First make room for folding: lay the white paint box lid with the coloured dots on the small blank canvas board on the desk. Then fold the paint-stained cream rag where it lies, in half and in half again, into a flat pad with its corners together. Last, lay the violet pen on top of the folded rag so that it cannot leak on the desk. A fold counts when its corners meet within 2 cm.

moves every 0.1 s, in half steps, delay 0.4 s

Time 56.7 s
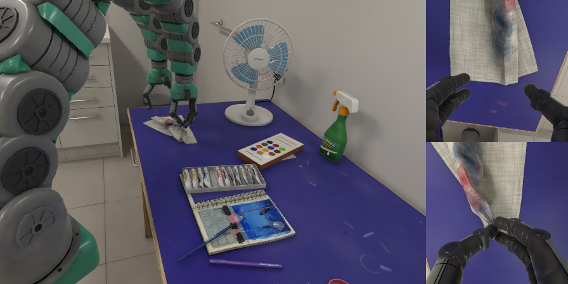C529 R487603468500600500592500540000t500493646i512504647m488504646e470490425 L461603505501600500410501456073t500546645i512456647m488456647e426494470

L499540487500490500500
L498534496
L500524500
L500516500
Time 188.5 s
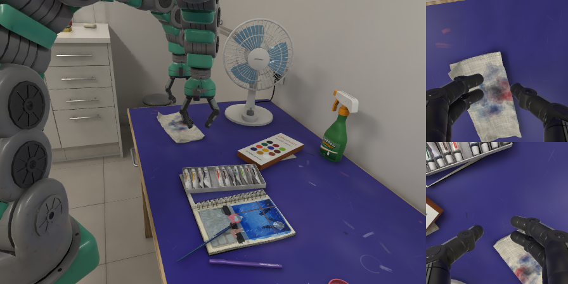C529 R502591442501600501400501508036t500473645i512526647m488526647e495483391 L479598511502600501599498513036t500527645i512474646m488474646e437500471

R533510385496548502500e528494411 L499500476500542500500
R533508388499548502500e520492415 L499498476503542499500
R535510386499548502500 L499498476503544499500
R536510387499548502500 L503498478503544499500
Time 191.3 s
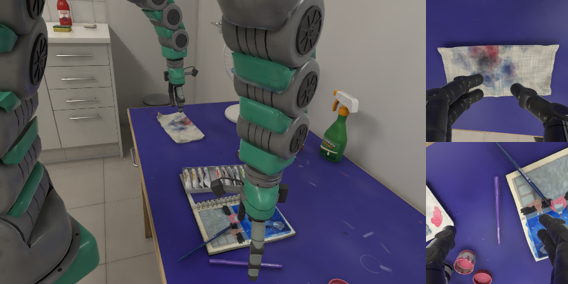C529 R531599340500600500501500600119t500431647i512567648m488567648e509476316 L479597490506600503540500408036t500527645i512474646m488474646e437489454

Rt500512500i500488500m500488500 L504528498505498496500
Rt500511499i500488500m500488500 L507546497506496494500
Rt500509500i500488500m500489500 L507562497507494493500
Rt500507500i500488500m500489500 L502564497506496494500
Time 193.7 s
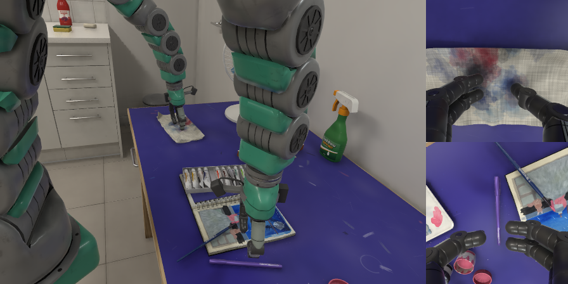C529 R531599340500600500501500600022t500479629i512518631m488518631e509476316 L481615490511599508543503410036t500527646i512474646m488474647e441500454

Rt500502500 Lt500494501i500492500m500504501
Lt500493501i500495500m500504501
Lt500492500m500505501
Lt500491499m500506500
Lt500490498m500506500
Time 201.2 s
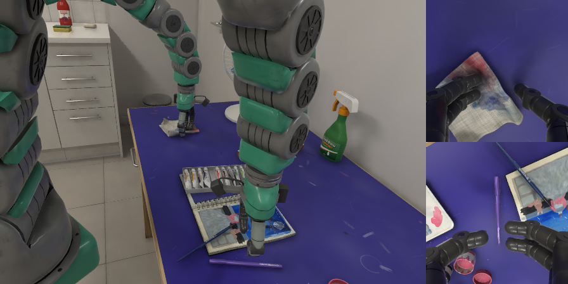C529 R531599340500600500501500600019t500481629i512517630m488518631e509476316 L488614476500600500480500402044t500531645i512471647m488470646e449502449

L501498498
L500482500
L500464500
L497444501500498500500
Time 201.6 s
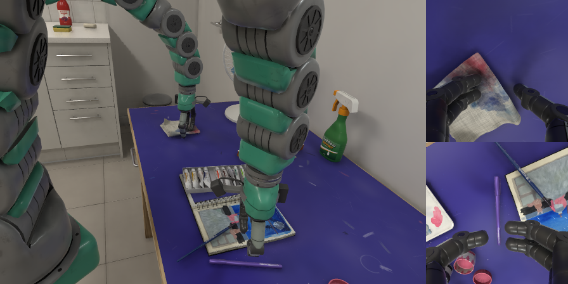C529 R531599340500600500501500600019t500481629i512517630m488518631e509476316 L489614475500600500480500402043t500531645i512471647m488471646e450502448

L496432502500492500500
L486440510499472502500
L478456519499450502500
L471476526500432500500
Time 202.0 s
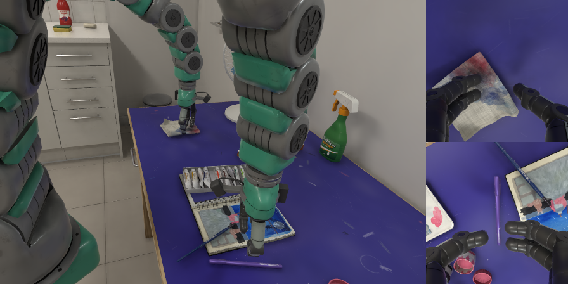C529 R532599340500600500501500600019t500481629i512517630m488518631e509476316 L489609475501600500480500402042t500531645i512471647m488471646e449499447

L468492530500420500500
L465502532499416502500
L465504532499416502500
L465504532500416500500
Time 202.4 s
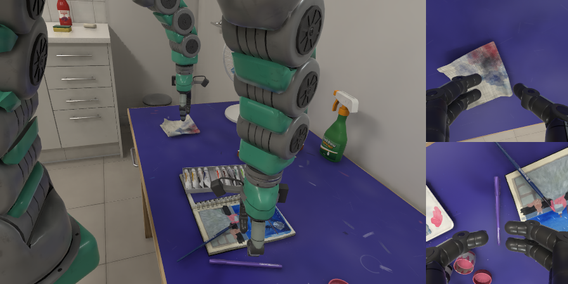C529 R531599340499600500501500600019t500481629i512517630m488518631e509476316 L485597478501600500514500401042t500531645i512471647m488471646e443490447

L466502533500416500500
L466502533500416500500
L467502531500416500500
L465502532500416500500
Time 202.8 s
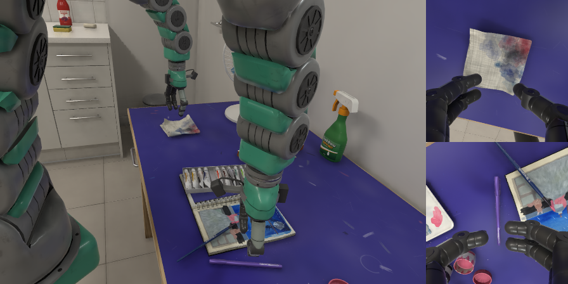C529 R531599340500600500501500600019t500481629i512517630m488518631e509476316 L478598484500600500563500422042t500531645i512471647m488471646e440490450

L465502532500418500500
L470504528500424500500
L475502524502434501500
L480502520502450501500
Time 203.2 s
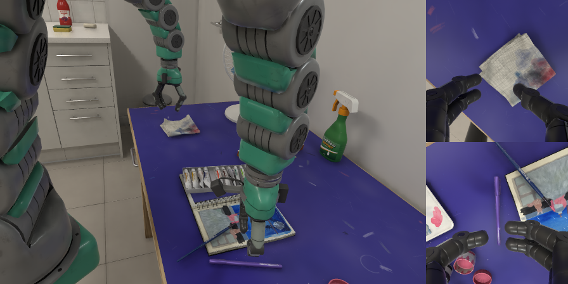C529 R531599340500600500501500600019t500481629i512517630m488518631e509476316 L471598491500600500596500474042t500531645i512471647m488471646e435490455

L486502514500464500500
L491500506500480500500
hold
L500500500
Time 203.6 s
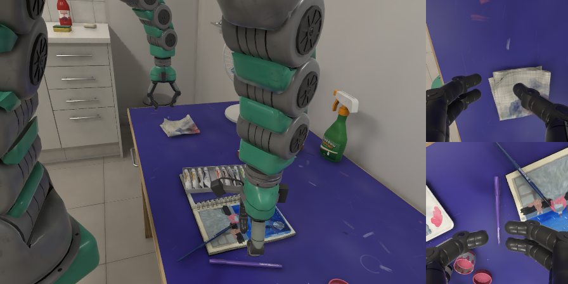C529 R531599340500600500501500600019t500481629i512517630m488518631e509476316 L464598497500600501597500526042t500531645i512471647m488471646e432490458

hold
L503502499t500498500i500503500m500502500
L516502501t500492500i500509500m500508500
L531506504500496500500t500489500i500511500m500511500
L547510505500494500500t500499500i500501500m500501500
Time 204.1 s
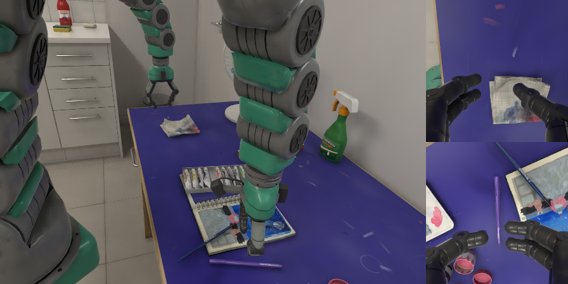C529 R531599340500600500501500600019t500481629i512517630m488518631e509476316 L463599498500600501593500537042t500531645i512471647m488471646e430490459

L557512504500494500500t500495499i500505499m500504500
L560512506498492499500t500496500i500503500m500503500
L559514508499492497500t500496500i500504500
L549512506501494498500t500501500i500501500m500501500
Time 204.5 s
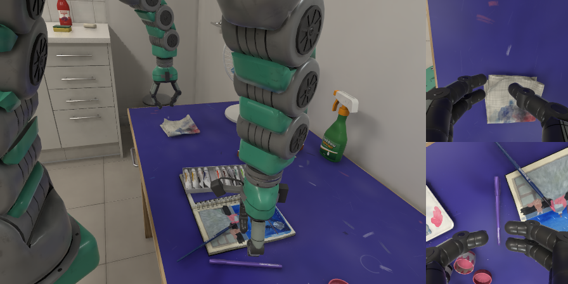C529 R531599340500600500501500600019t500481629i512517630m488518631e509476316 L467599499500600501592500539026t500522645i512480647m488478646e432492460

L537508503501496498500t500495499i500505499m500504499
L519506503t500499500i500501500m500501500
L506502502t500497499i500503499m500502499
Lt500493498i500506498m500506499
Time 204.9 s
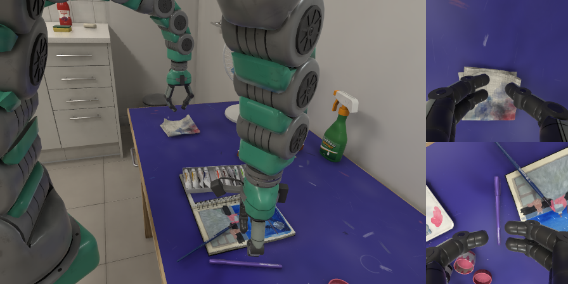C529 R531599340500600500501500600019t500481629i512517630m488518631e509476316 L480602500500600500590500544021t500519645i512482647m488481646e439499463

Lt500500501i500500501m500500501
L500502500499500502500t500497500i500502500m500502500
L501516496497500505500t500504502i500496501m500498501
L499532490496500509500
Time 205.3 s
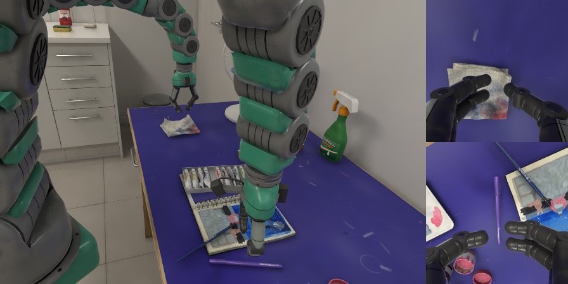C529 R531599340500600500501500600019t500481629i512517630m488518631e509476316 L484603500500600500589500545016t500517644i512485646m488483646e441503464

L499536490496500509500
L500534493497500505500
L499530497
L500526500
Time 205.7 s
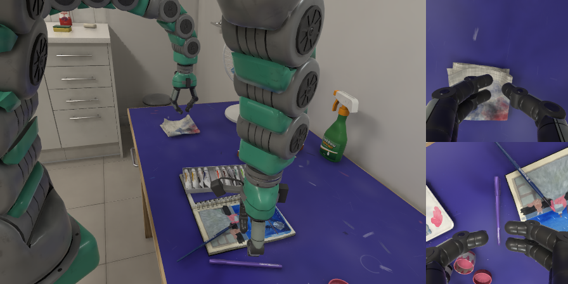C529 R531599340500600500501500600019t500481629i512517630m488518631e509476316 L484605500498600499589503545014t500516645i512486646m488484646e442504465

L500520500
L500514500
L500508500
hold
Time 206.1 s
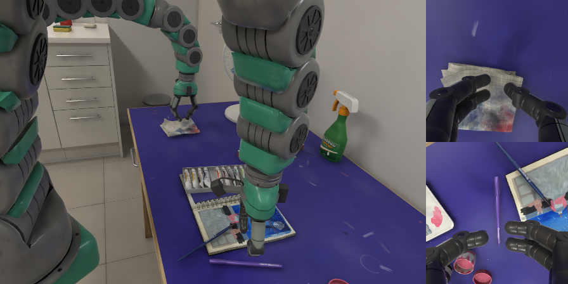C529 R531599340500600500501500600019t500481629i512517630m488518631e509476316 L483613498494600497589507545017t500518646i512483646m488484646e444511467

hold
L497502498t500507500i500494500m500494500
L493502496t500515500i500489500m500488500
L493502496501500498500t500522499i500484500m500484500
L495502497t500527499i500482500m500482500
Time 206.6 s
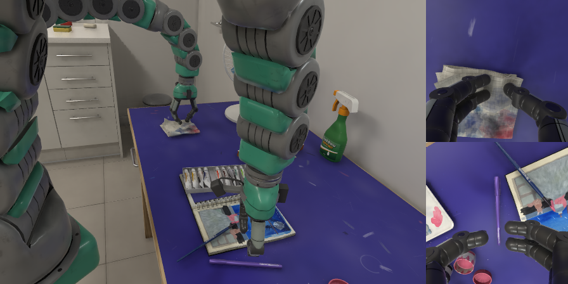C529 R531599340500600500501500600019t500481629i512517630m488518631e509476316 L483614498494600497589506545017t500517645i512483646m488484646e445512467

L492502497t500529498i500482500m500482500
L492502497500500500500t500523498
L495502497501500498500m500493500
L495500497t500506499i500496500
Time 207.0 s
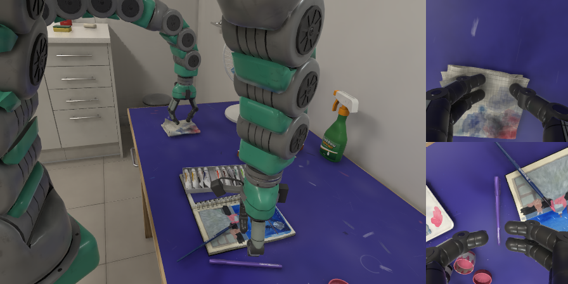C529 R531599340500600500501500600019t500481629i512517630m488518631e509476316 L483614498495600498589505545038t500529645i512474646m488474647e444511466

L495500497t500498501i500501500m500501500
L495500497t500487503i500505500m500504500
L495500497t500482503i500508500m500508500
L494500498501500498500t500481501i500509499m500509499
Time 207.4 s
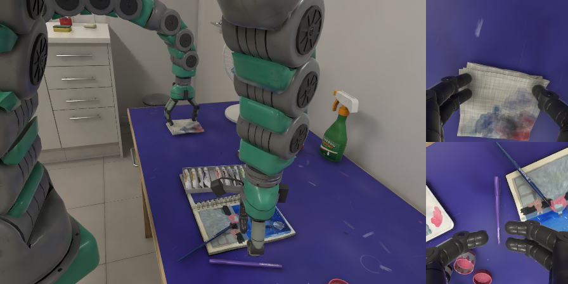C529 R531599340500600500501500600019t500481629i512517630m488518631e509476316 L481615497496600498589504545083t500558643i512458646m488458647e443510465

L494500498t500489500m500506500
L493500496t500493500i500505500m500505500
L495500497t500496500i500504501m500504500
L495500497i500504501
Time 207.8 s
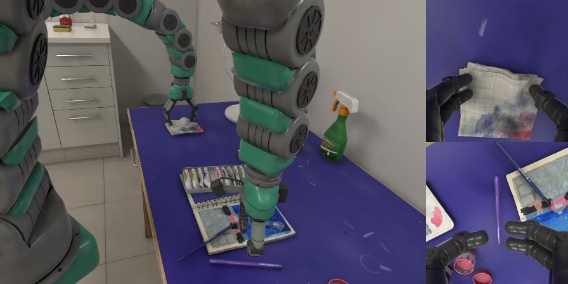C529 R531599340500600500501500600019t500481629i512517630m488518631e509476316 L480615496496600498589504545071t500549645i512461646m488460647e443509464

L494500498m500503500
L494500498i500502500
L495502497i500502500m500502500
L497502498501500498500t500499500
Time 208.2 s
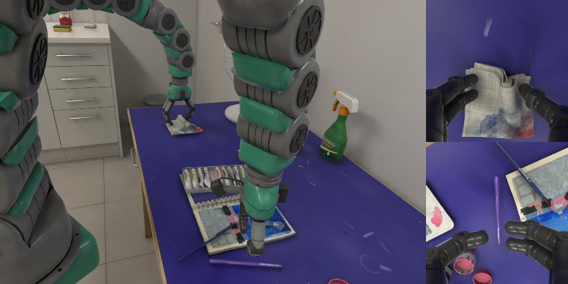C529 R531599340500600500501500600019t500481629i512517630m488518631e509476316 L479615496497600499589503545052t500537645i512468646m488468646e442507463

L497502498
L498504499502500497500
L498504499
L498504499499500497500
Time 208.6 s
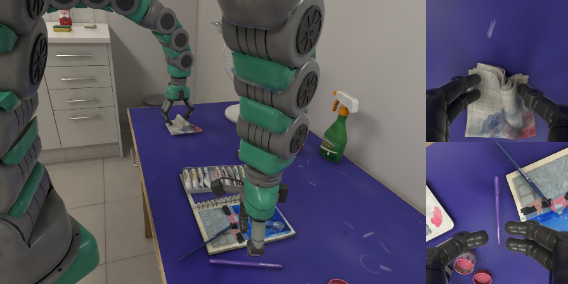C529 R532599340500600500501500600019t500481629i512517630m488518631e509476316 L478615495497600499589503545048t500536645i512471646m488471646e442506462

L500504500499500497500
hold
hold
L500500500
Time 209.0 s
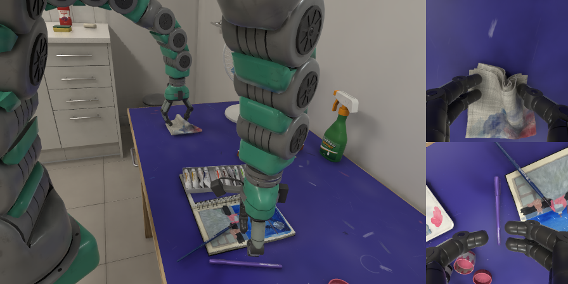C529 R531599340500600500501500600019t500481629i512517630m488518631e509476316 L477615495499600500589501545046t500535645i512472646m488472646e441505461

hold
hold
hold
hold
Li500499500
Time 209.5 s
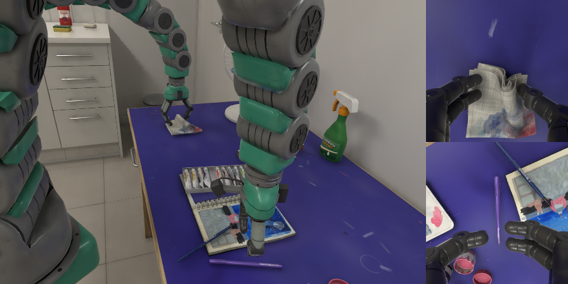C529 R531599340500600500501500600019t500481629i512517630m488518631e509476316 L477614495500600500589500545046t500535645i512472646m488472646e441505462

L500504500t500504500i500494501m500494501
Lt500509500i500486501m500487501
Lt500511500i500482500m500483500
Li500483500m500484500
Li500487500m500487500
Lt500502500i500491500m500490500
Li500494500
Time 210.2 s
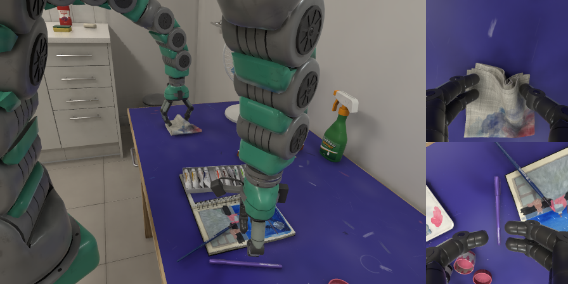C529 R531599340500600500501500600019t500481629i512517630m488518631e509476316 L477615495500600500589500545063t500543645i512463647m488463647e441505462

hold
Li500496500m500496500
Lt500496500i500503500m500503500
Lt500490499i500508500m500508500
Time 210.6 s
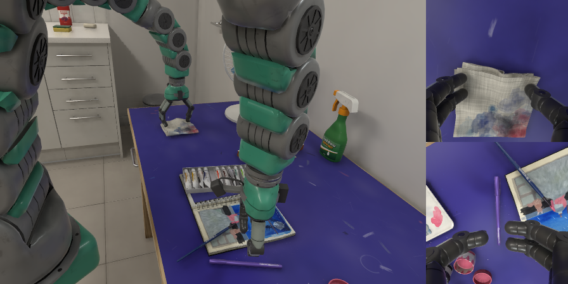C529 R531599340500600500501500600019t500481629i512517630m488518631e509476316 L477615495500600500589500545078t500547645i512451647m488451646e441505462

Lt500484499i500514500m500514500
L500502500t500481497i500518499m500517499
Lt500488498i500513499
Lt500493499i500510499m500510499
Lt500498501i500506500m500506500
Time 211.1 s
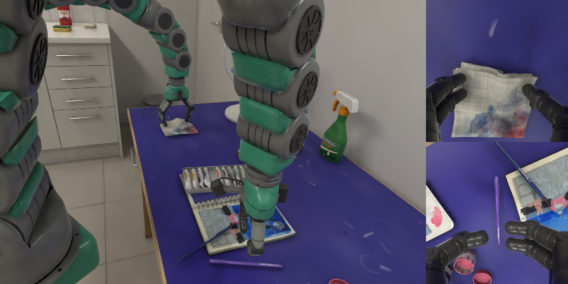C529 R531599340500600500501500600019t500481629i512517630m488518631e509476316 L477615495500600500589500545071t500541645i512453646m488453646e441505462

Lt500500502i500503501
Lm500502501
Li500501501
hold
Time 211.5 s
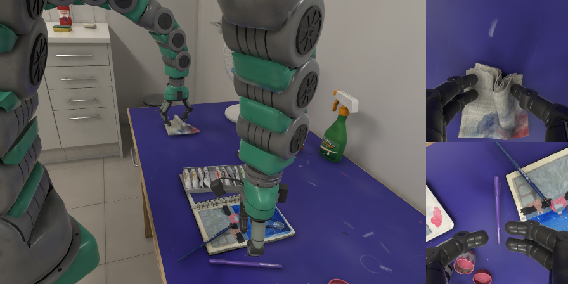C529 R531599340500600500501500600019t500481629i512517630m488518631e509476316 L477615495500600500589500545041t500526643i512468645m488468645e441505462

hold
Lt500516500i500486500m500486500
Lt500521500i500484500m500484500
Lt500518500
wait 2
